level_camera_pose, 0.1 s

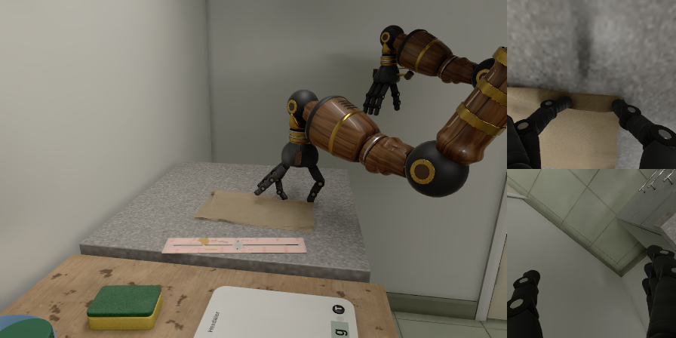R 459 186 1265, 0 100 0, -82 0 -57, 126, tips 0 -75 145, 23 74 147, 0 74 147, -23 74 147. L 113 354 863, -2 100 0, 97 2 -23, 49, tips 0 34 145, 23 -103 129, 0 -33 147, -23 -101 131. Camera 373, 0 31 95, 100 0 0
R615547566500600500418500443126t500500500i500500500m500500500r500500500 L528588466498600500597502477049t500500500i500500500m500500500r500500500

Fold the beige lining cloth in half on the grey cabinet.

L528588464498600500597502477050m500499500r500498498
